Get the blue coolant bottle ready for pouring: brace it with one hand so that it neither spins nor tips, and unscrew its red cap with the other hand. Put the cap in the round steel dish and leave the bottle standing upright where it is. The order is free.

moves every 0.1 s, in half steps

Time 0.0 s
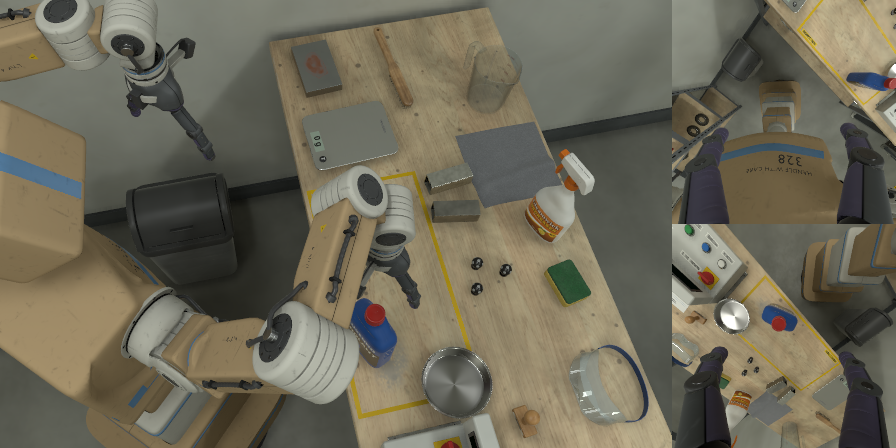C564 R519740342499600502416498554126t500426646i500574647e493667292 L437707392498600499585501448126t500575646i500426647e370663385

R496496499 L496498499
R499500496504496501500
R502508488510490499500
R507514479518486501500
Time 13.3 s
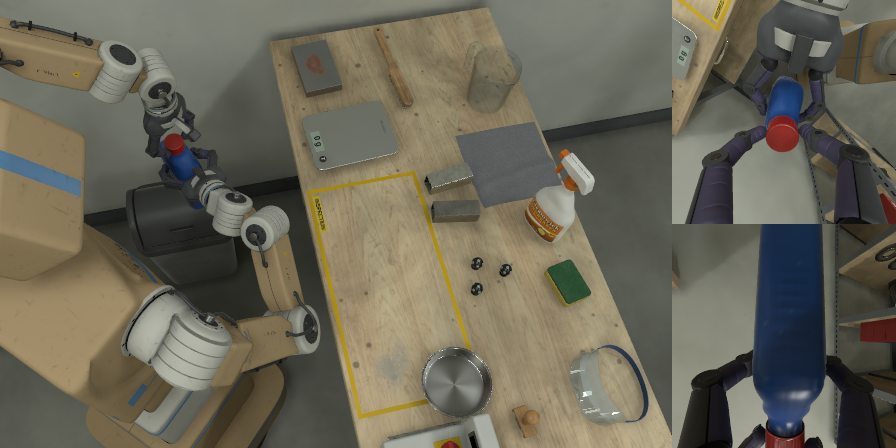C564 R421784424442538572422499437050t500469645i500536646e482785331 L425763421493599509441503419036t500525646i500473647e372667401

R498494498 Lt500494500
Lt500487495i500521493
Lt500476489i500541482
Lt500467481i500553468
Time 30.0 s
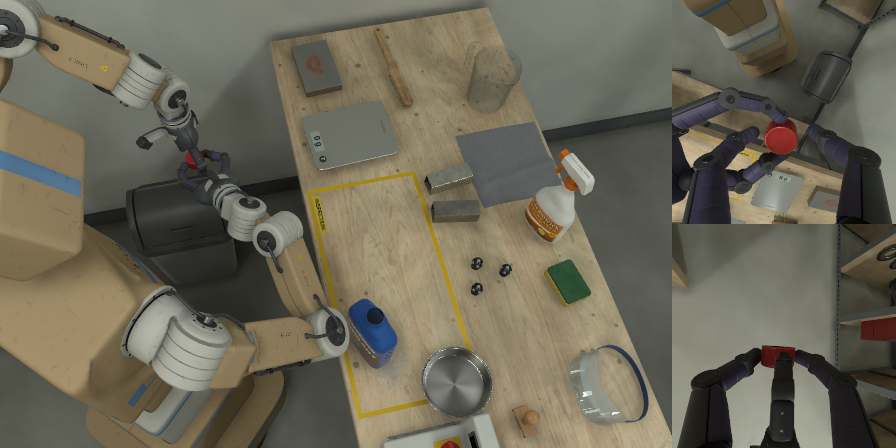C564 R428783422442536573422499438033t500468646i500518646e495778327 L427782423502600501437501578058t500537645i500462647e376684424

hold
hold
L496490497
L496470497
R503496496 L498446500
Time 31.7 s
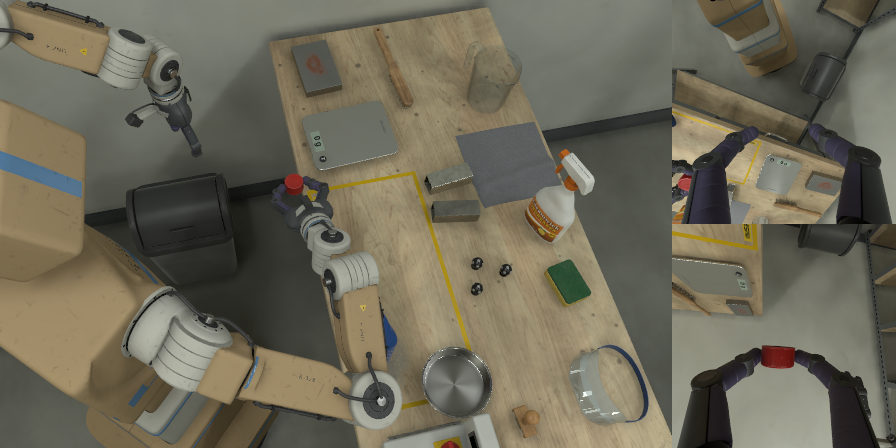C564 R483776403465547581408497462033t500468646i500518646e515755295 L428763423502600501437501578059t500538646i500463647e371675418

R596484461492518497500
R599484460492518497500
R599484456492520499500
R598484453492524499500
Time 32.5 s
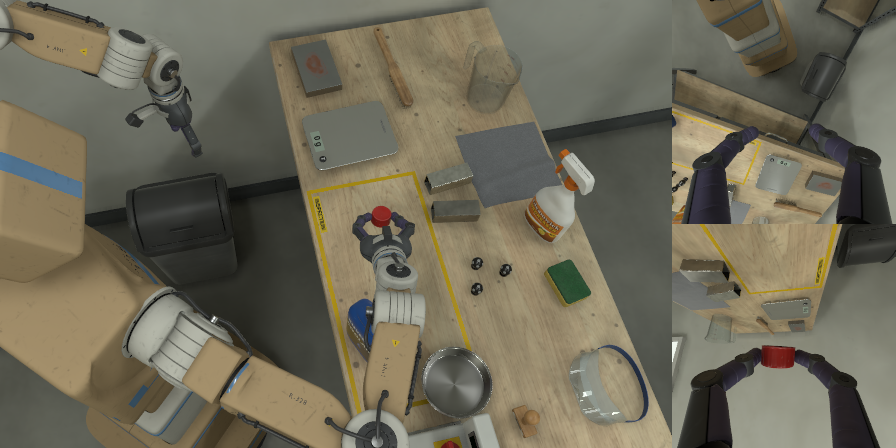C564 R524772385492557582400496493033t500468646i500518646e515725273 L428763423502600501437501578059t500538646i500463647e371675419

R580492439492536501500e479400479
R572494438492536501500
R568498435490538501500
R562502436490538503500
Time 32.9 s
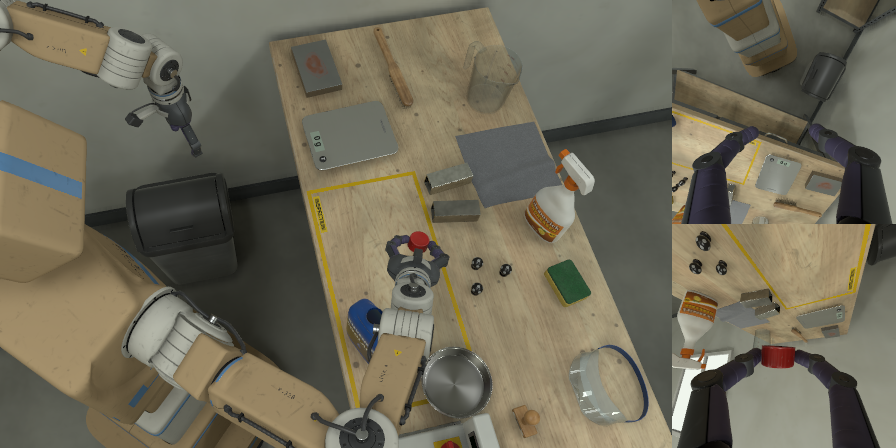C564 R543772370515563576403495524033t500468646i500518646e510707269 L428763423502600501437501578059t500538646i500463647e371675419

R553502437492538503500
R549502438493538503500
R546504436492540503500
R543504438492538503500
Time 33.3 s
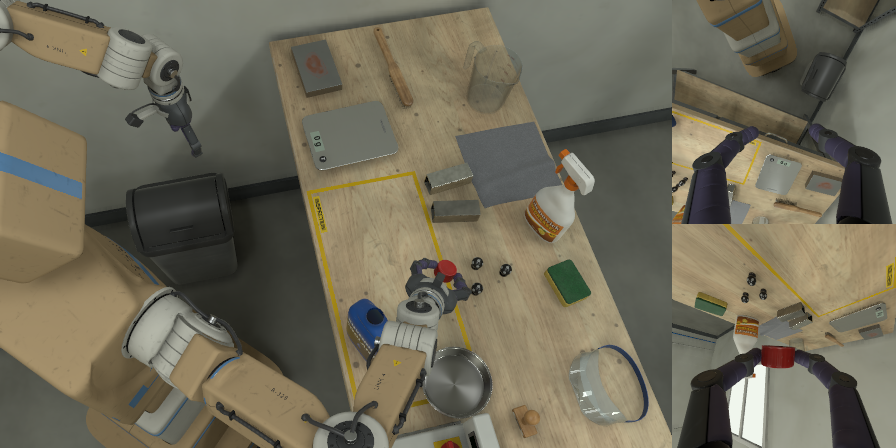C564 R555773357534568566414494550033t500468646i500518646e506700267 L428763423502600501437501578059t500538646i500463647e371675419

R543504438492538503500
R543504439492538503500
R541508439492538503500
R537518437492538503500
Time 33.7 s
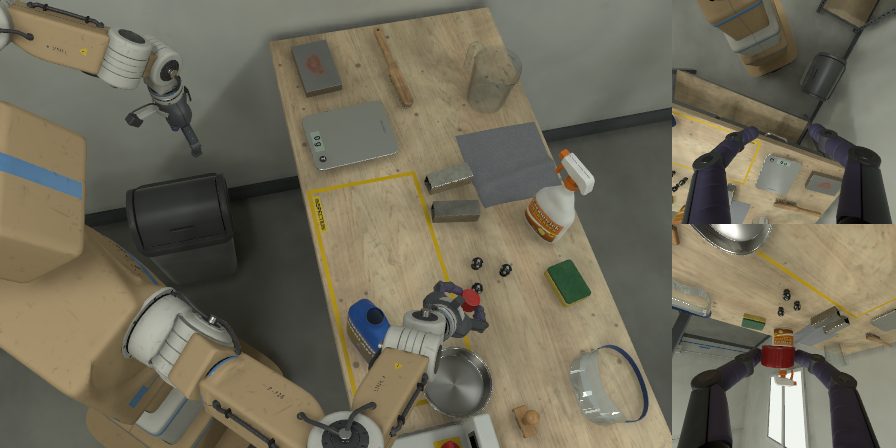C564 R564775346546571553428495569033t500468646i500518646e505697267 L428763423502600501437501578059t500538646i500463647e371675419

R530536434491540505500
R520554434491538505500
R507572436493534503500
R497586439495530503500
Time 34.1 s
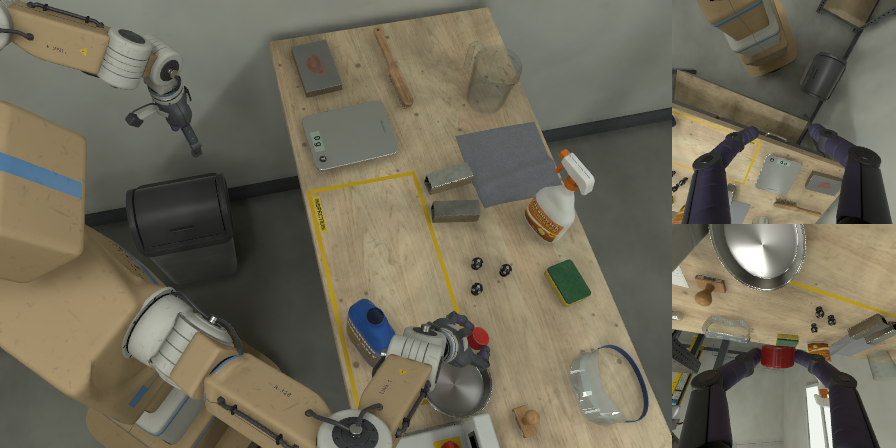C564 R570789330556576533452497588033t500468646i500518646e507701268 L428763423502600501437501578059t500538646i500463647e371675419

R485592447495524503500
R480594457497518504500
R479594465497514504500
R484584473498510502500
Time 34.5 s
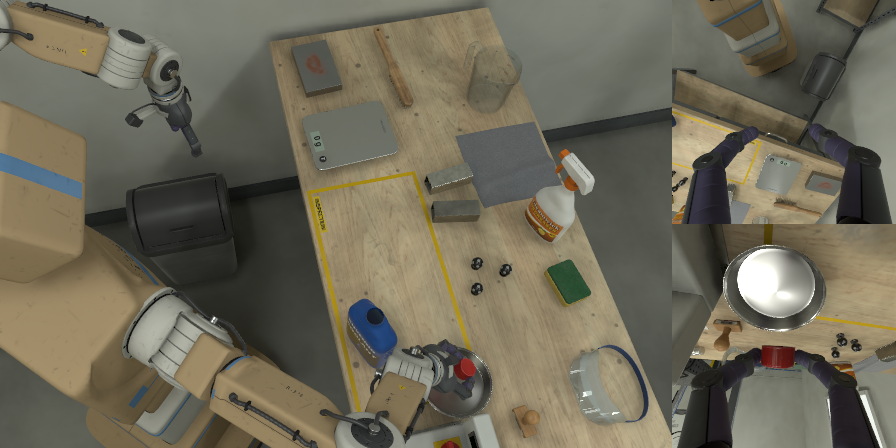C564 R567810321557578524463498593033t500468646i500518646e511710269 L428763423502600501437501578059t500538646i500463647e371675419

R488568484498506500500
R493548493
R494522497
hold
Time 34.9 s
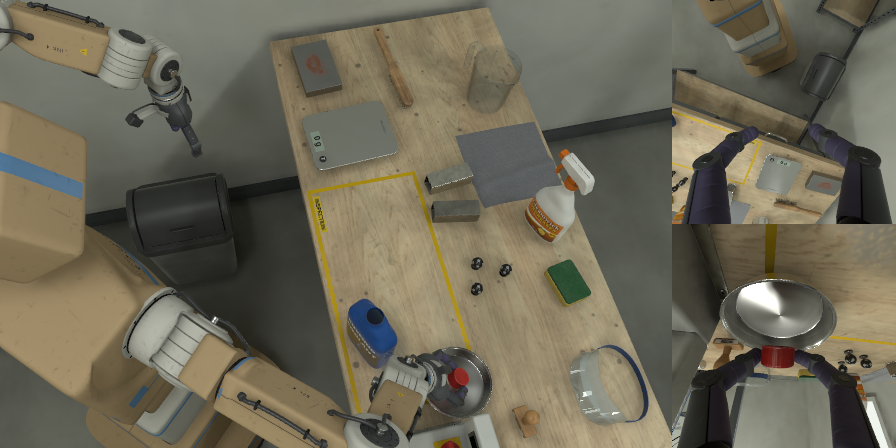C564 R566819320558578523465498594033t500468646i500518646e513718270 L428763423502600501437501578059t500538646i500463647e371675419

hold
hold
hold
R498510502
R500526502
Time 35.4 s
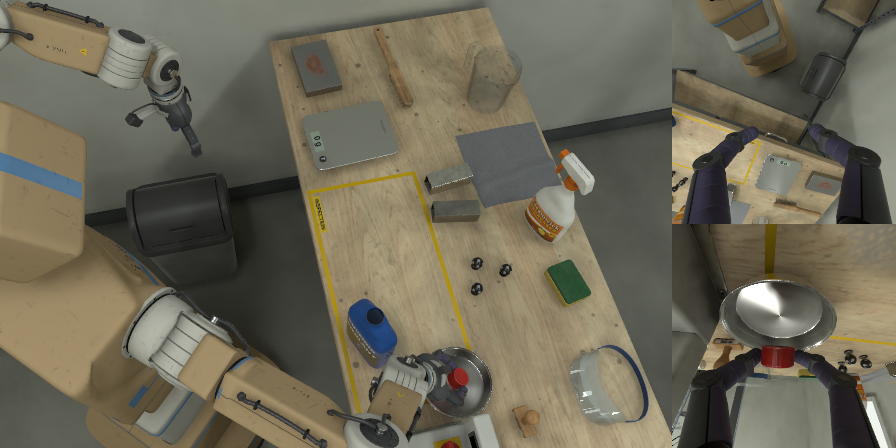C564 R566820320558578523465498594033t500468646i500518646e513719270 L428763423502600501437501578059t500538646i500463647e371675419

R500538502
R498542502
R498538502
R500532502
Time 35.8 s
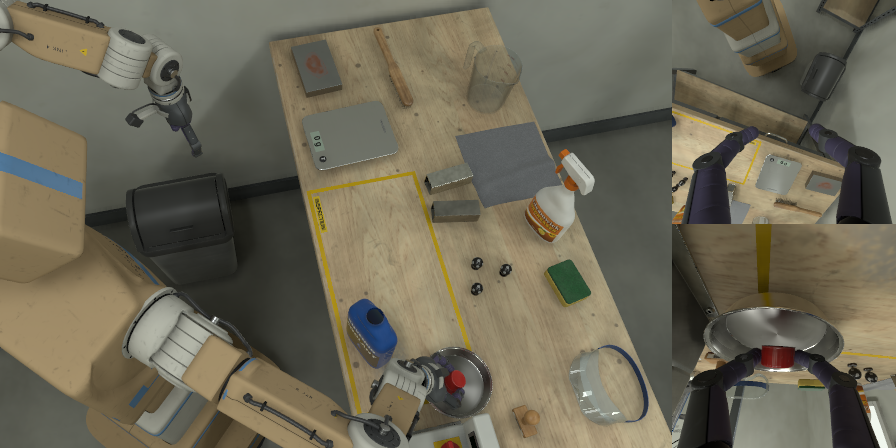C564 R566829321558578523465498594033t500468646i500518646e514728271 L428763423502600501437501578059t500538646i500463647e371675419

R500524502
R498514500t500508498i500487495
R498510500t500503500i500496499
Rt500499500i500501500
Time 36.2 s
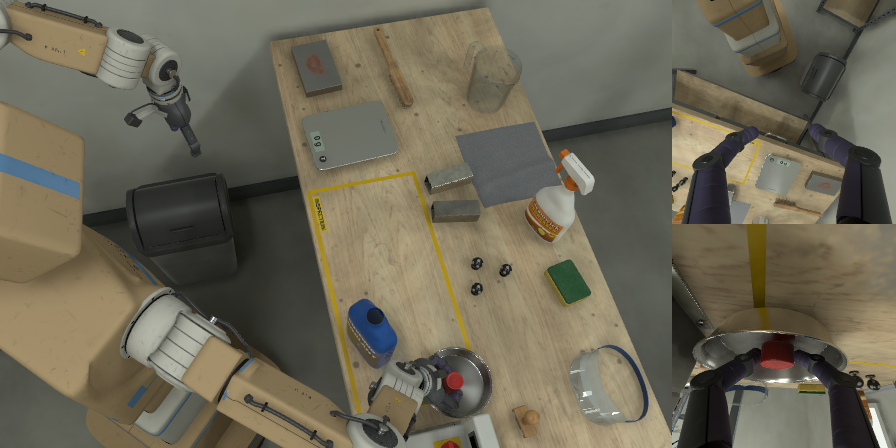C564 R566833321558578523465499594033t500467646i500517646e514732272 L427763423502600501437501578059t500538646i500463647e371676419

Rt500497500i500504500
Rt500495500i500506500
Rt500489500i500520500
Rt500488500i500523500
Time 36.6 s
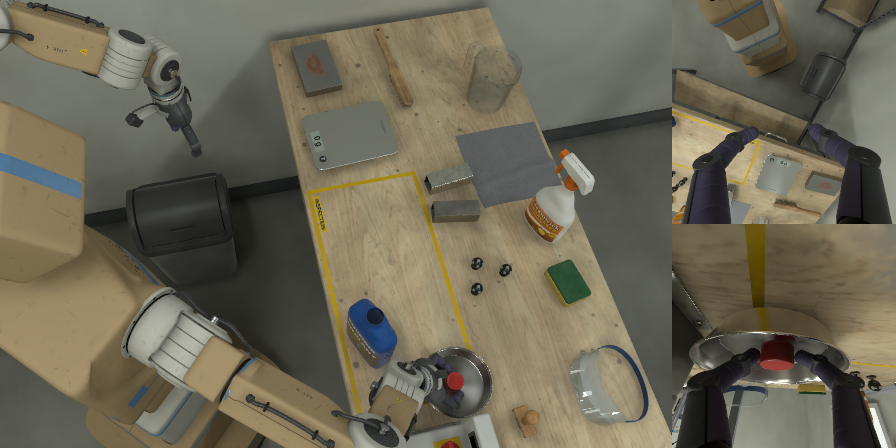C564 R567833321558578523465499594043t500463646i500522645e514732272 L428763423502600501437501578059t500538646i500463647e371676419

Rt500489500i500523500
R496494497t500496500i500518500
R496474501t500505500i500505501
R495448503i500499501
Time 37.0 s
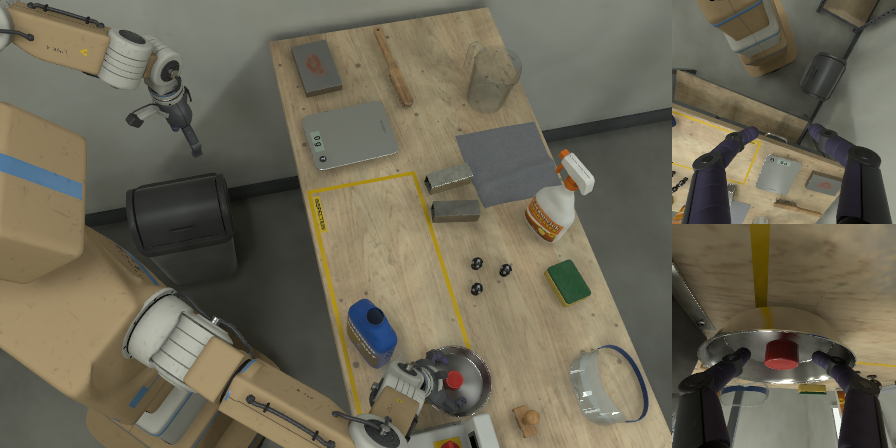C564 R567831321558578523465498594072t500454646i500542646e514730271 L428763423502600501437501578059t500538646i500463647e371676419

R495424503
R494412501t500505500i500495500
R490404501t500501500i500499500
R486400500t500505500i500493499
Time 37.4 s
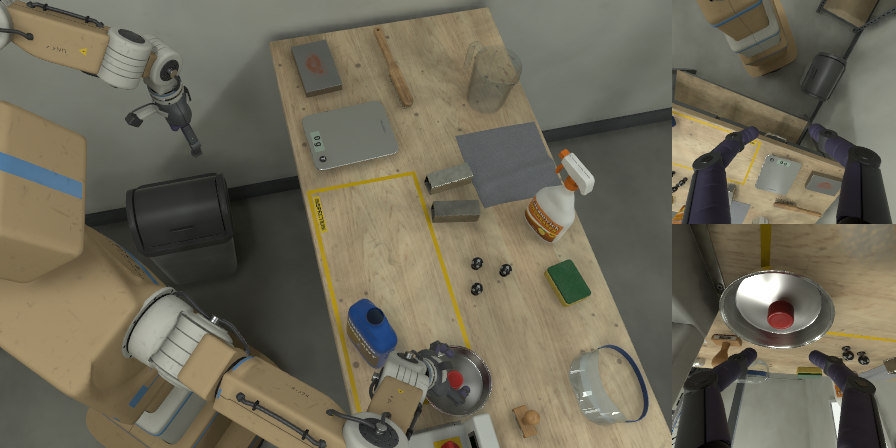C564 R566814321558578523465498594060t500461646i500537646e512715269 L428763423502600501437501578059t500538646i500463647e371675419

R484400500t500503500i500499500
R484400502t500505500i500494500
R486408500t500501500i500502500
R486414500i500502500
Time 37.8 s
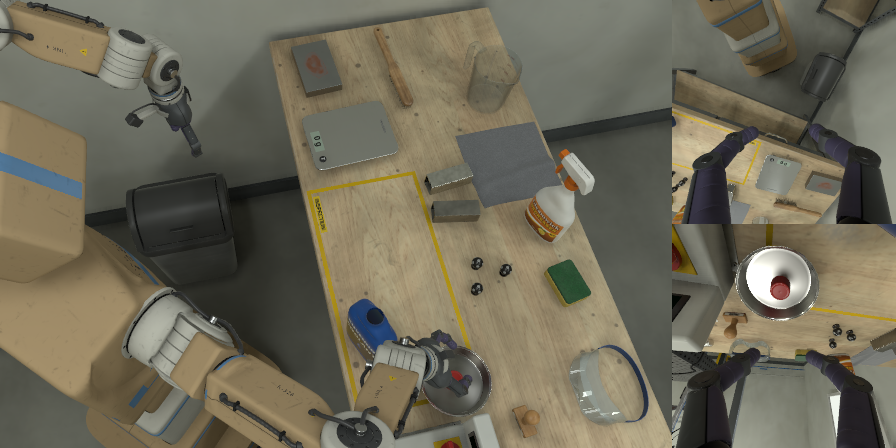C564 R563794321558578523465499594052t500465646i500533646e506700267 L428763423502600501437501578059t500538646i500463647e371675419

R488430500e476450501
R492446501
R494468499
hold
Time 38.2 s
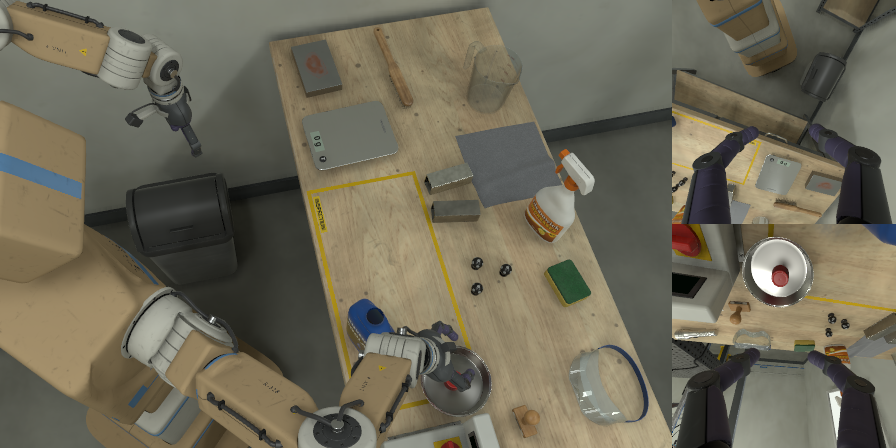C564 R562784322558578523465499594055t500464646i500536646e502692267 L428763423502600501437501578059t500538646i500463647e371676419

hold
hold
hold
hold
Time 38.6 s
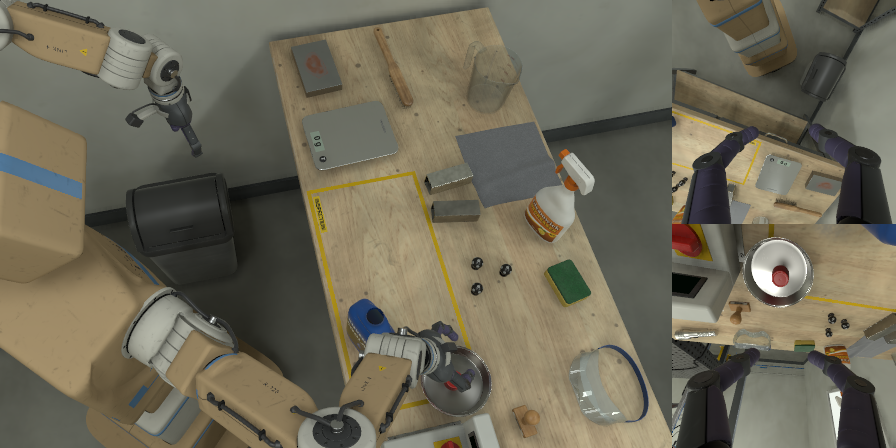C564 R562783321558578523465498594055t500464646i500536646e502692267 L428763423502600501437501578059t500538646i500463647e371676419

hold
hold
hold
hold
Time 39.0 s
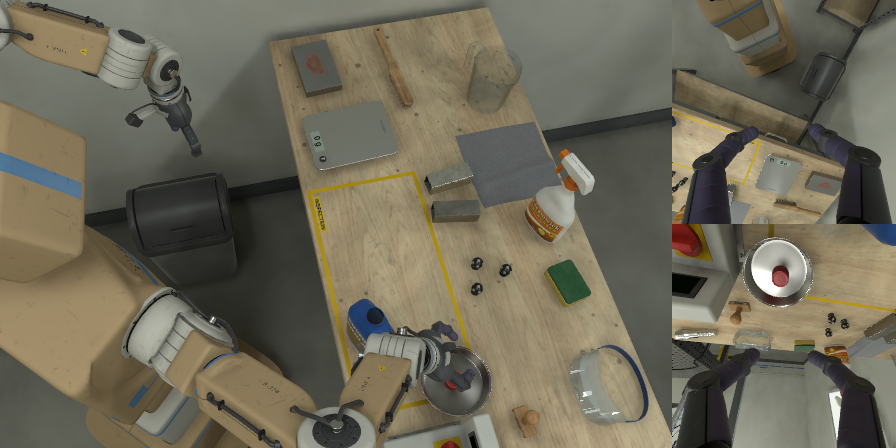C564 R562783322558578523465498594055t500464646i500536646e502692267 L428763423502600501437501578059t500538646i500463647e371675419

done
